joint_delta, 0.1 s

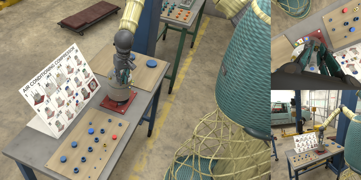R joints 119 34 40 121 97 51 -42, 613 -139 194, 1 1 -100, 90 44 1, 18. Torso joints 830. Camera 567 762 991, -2 -72 -69, -100 -4 7

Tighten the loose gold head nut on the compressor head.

R493508510502491508255500
